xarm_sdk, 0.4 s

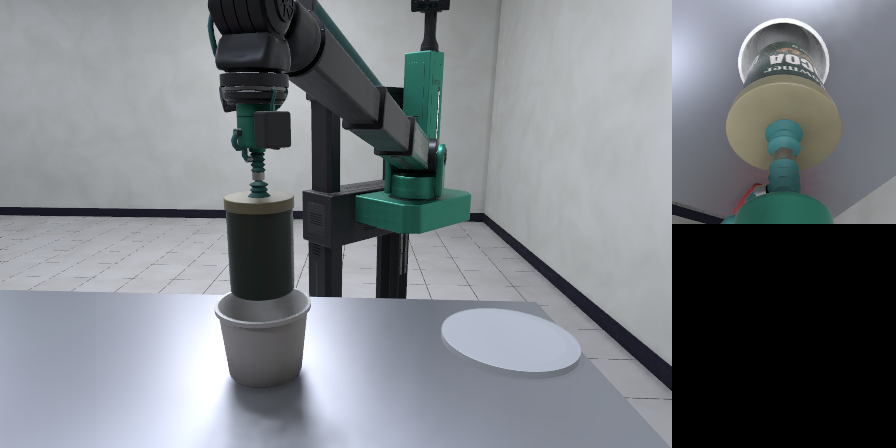R 530 -883 210, 0 0 -100, 0 100 0, 0. Camera 947 -1146 299, -72 65 -24, 67 74 0
arm.set_servo_cartesian([530.0, -883.5, 209.6, 180.0, 0.0, -180.0])
arm.set_gripper_position(0)

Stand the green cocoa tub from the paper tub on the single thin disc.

arm.set_servo_cartesian([536.4, -873.6, 215.3, 180.0, 0.0, -180.0])
